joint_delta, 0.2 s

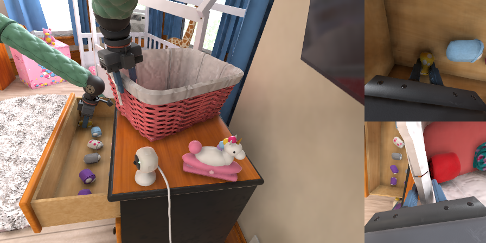R joints -48 140 42 111 102 -60 -17, 767 -247 951, 18 -5 -98, 95 -25 19, 35. L joints 88 20 -118 81 97 -77 15, 805 65 627, -19 20 -96, -71 -71 0, 20. Torso joints 556. Camera 356 -655 1231, 75 36 -56, 52 -84 15

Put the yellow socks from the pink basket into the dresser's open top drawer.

R501500499502495503507490 L500499500500499499496532
